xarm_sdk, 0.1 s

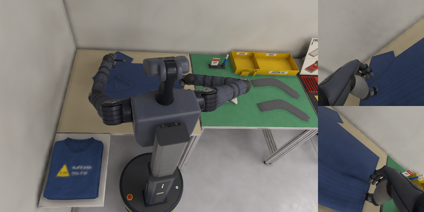R 461 -273 84, -1 0 -100, 98 -18 -1, 30, tips 15 25 125, 21 69 125, 4 70 125, -13 70 122, -28 72 109. L 748 179 81, 17 -3 -98, -97 18 -17, 30, tips 15 -24 124, 21 -69 125, 4 -70 125, -13 -70 122, -28 -72 109. Base. Camera -500 216 1338, 54 -19 -82, -21 -97 9
right.set_servo_cartesian([460.8, -273.3, 83.9, -179.2, 0.0, 79.5])
right.set_gripper_position(264)
right.move_thumb(14.9, 24.6, 124.7)
right.move_index(21.4, 69.0, 125.2)
right.move_middle(4.0, 69.7, 125.5)
right.move_ring(-12.8, 69.9, 121.6)
right.move_little(-27.8, 71.8, 109.4)
left.set_servo_cartesian([747.9, 178.7, 81.5, -170.0, -0.2, -100.4])
left.set_gripper_position(269)
left.move_thumb(15.2, -24.0, 124.5)
left.move_index(21.1, -69.2, 125.3)
left.move_middle(4.1, -69.5, 125.0)
left.move_ring(-12.6, -70.0, 121.7)
left.move_little(-27.7, -72.0, 109.0)
base.move(0.0, 0.0, 0.0)

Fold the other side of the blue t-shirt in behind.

right.set_servo_cartesian([460.1, -273.3, 84.3, -179.2, 0.0, 79.5])
right.move_thumb(14.9, 24.7, 124.7)
right.move_middle(4.0, 70.1, 125.4)
right.move_ring(-12.9, 69.3, 121.7)
right.move_little(-27.1, 72.0, 109.4)
left.set_servo_cartesian([747.2, 178.7, 82.1, -169.9, -0.2, -100.4])
left.move_thumb(15.3, -23.4, 124.5)
left.move_index(21.1, -69.7, 125.2)
left.move_middle(4.1, -70.1, 125.0)
left.move_ring(-12.6, -69.8, 121.8)
left.move_little(-27.6, -72.1, 109.0)
base.move(8.8, 0.0, 0.0)
